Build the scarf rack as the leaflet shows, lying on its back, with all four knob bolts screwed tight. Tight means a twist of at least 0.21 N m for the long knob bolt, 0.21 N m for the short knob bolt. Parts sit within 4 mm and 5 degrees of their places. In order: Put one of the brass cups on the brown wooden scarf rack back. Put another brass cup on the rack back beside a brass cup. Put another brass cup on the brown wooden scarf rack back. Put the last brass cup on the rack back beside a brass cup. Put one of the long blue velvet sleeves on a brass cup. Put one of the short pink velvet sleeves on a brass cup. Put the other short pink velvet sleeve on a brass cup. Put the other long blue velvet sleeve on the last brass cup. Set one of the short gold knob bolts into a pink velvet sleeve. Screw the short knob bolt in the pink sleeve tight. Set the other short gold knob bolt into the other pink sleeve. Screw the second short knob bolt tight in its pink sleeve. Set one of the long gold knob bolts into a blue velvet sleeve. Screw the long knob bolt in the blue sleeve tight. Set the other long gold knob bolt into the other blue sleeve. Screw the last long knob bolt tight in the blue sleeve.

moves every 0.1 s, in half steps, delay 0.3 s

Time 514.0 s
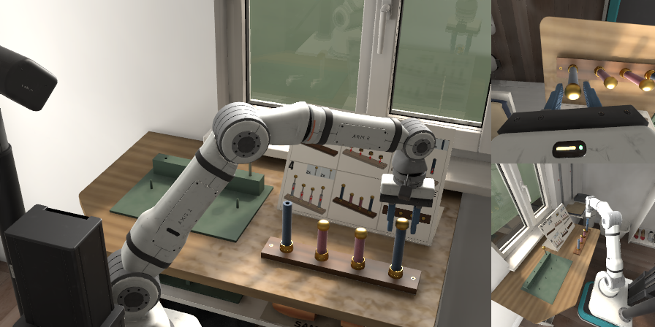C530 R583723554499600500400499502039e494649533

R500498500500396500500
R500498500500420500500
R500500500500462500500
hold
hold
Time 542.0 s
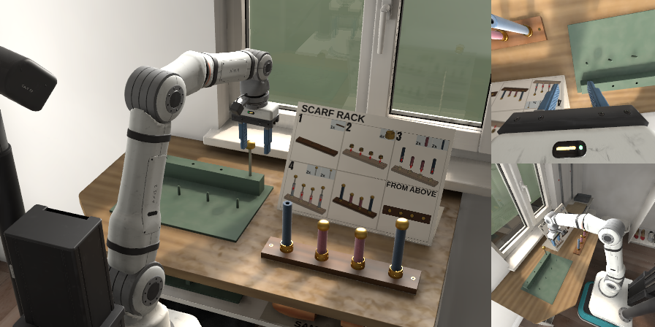C530 R499710628500600499408501539055e453636550

R510522573
R512514553
R509508535
R505502516
hold
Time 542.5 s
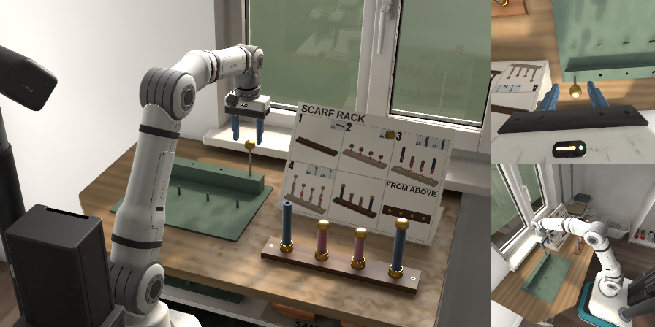C530 R497715648500600499407500536055e458644567

hold
hold
hold
hold
hold
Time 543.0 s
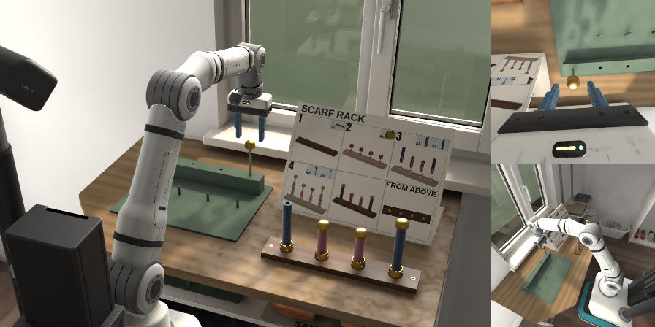C530 R498716651500600499407500536055e459645568

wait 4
R500510500
R500524500
R500536500
R500540500
R500532500
R500520500
R500508500
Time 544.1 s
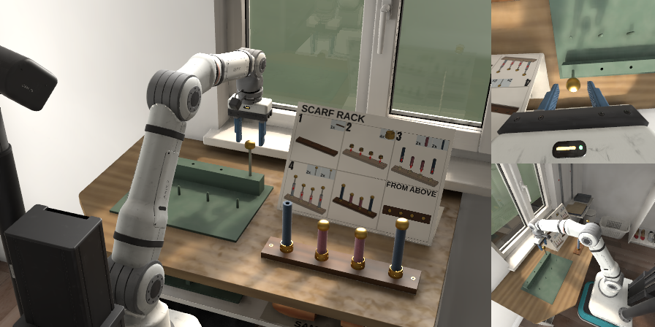C530 R498721651500600499407500536055e459646569

hold
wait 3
R500500500500500500460
R500500498500500500460
R500500498500500500460
R500498500500500500460
